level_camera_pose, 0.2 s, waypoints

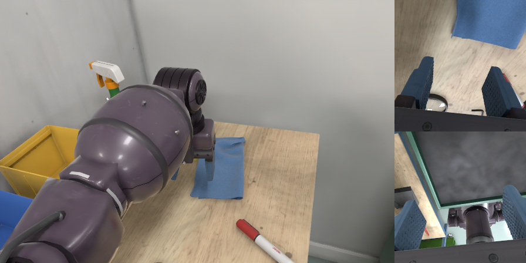R 588 298 365, 0 100 0, 93 0 -36, 94. L -53 391 428, 0 100 0, 99 0 -15, 61. Camera 1385, -6 57 82, 99 11 0
R647574341500600500593500464094 L487598357500600500599500485061

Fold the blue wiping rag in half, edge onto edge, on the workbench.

L485606361500600501599500485024
